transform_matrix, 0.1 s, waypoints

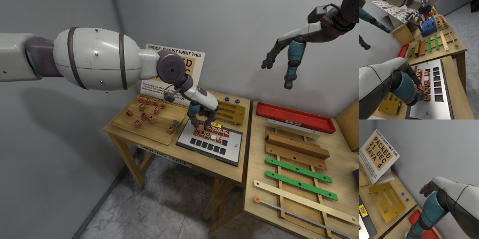R 685 -369 253, 0 0 -100, 100 0 0, 119, tips 21 -14 152, 30 130 154, 6 130 154. L 607 -106 89, -1 1 -100, 2 100 1, 5, tips 22 -40 153, 24 -75 155, 9 -56 78. Base. Head -3 46. Camera 243 -4 490, 70 -3 -72, -5 -100 0
right matrix: 0.000 1.000 -0.004 0.685 1.000 0.000 0.000 -0.369 0.000 -0.004 -1.000 0.253; gripper: 0.119; thumb: 0.021 -0.014 0.152; index: 0.030 0.130 0.154; middle: 0.006 0.130 0.154
left matrix: -1.000 0.022 -0.009 0.607 0.022 1.000 0.006 -0.106 0.009 0.006 -1.000 0.089; gripper: 0.005; thumb: 0.022 -0.040 0.153; index: 0.024 -0.075 0.155; middle: 0.009 -0.056 0.078
base: 0.000 0.000 0.000
head: -0.050 0.800

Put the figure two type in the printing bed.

right matrix: 0.000 1.000 0.001 0.685 1.000 0.000 0.000 -0.369 0.000 0.001 -1.000 0.253; thumb: 0.021 -0.013 0.152; middle: 0.006 0.130 0.155
left matrix: -0.959 -0.282 -0.002 0.592 -0.282 0.959 -0.001 -0.130 0.002 -0.001 -1.000 0.086; gripper: 0.000; thumb: 0.024 -0.053 0.149; index: 0.026 -0.062 0.150
head: -0.053 0.798
